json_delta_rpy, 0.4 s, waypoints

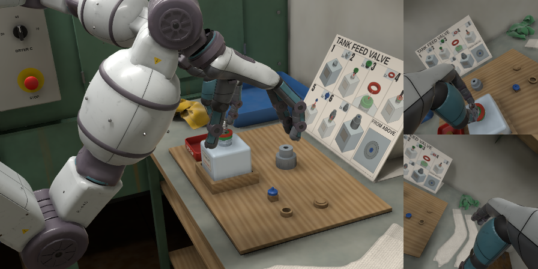R 601 -33 324, 1 0 -100, 100 0 1, 119, tips 21 -13 152, 30 130 154, 6 130 155. L 632 362 182, -1 -4 -100, -99 -17 1, 4, tips 21 -39 153, 24 -72 155, 9 -55 79. Base. Camera 388 -864 732, 13 89 -43, 98 -18 -7

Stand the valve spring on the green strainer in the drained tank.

{"right": {"position": {"x": 0.2, "y": -0.2, "z": -0.2}, "rotation": {"roll": 0.0, "pitch": -0.2, "yaw": 0.0}}, "left": {"position": {"x": 0.2, "y": 0.5, "z": -2.2}, "grip": 0.00, "thumb": {"thumb_x": 0.7, "thumb_y": -8.0, "thumb_z": -2.5}, "index": {"index_x": 1.0, "index_y": 7.8, "index_z": -3.1}, "middle": {"middle_x": 0.0, "middle_y": 0.0, "middle_z": -0.2}}, "base": {"forward": 0.0, "left": 0.1, "turn_left": 0.0}}
